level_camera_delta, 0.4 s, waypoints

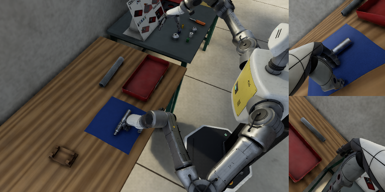R 192 734 1118, 0 100 0, -98 0 17, 104, tips 9 -10 133, 25 112 135, 7 113 135, -11 113 131. L -5 966 544, -1 100 0, 88 1 -47, 41, tips 14 -23 134, 25 -80 136, 6 -80 135, -11 -80 132. Base. Camera 1803, 4 78 62, 100 -5 0

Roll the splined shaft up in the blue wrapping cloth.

R499500500500500500500 L496503502500500500490t501496500i500508500m500506500r499508500 B500500500
